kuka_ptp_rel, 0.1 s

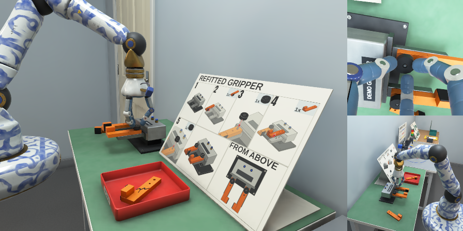R joints -32 27 -59 108 27 60 164, 466 -107 951, 0 0 -100, -93 37 0, 21, tips 0 -20 146, 14 11 146, -12 11 145. Torso joints 482. Base. Camera 212 -821 1165, 47 85 -24, 88 -48 2

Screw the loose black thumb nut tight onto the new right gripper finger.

PTP_REL {A1 0.14, A2 -1.65, A3 0.50, A4 -1.20, A5 -2.04, A6 1.72, A7 -3.89}
GRIP(26.9)
SET_thumb({thumb_x 0.0, thumb_y -3.8, thumb_z 0.0})
SET_index({index_x 3.6, index_y 2.4, index_z -0.1})
SET_middle({middle_x -4.3, middle_y 2.3, middle_z -0.2})
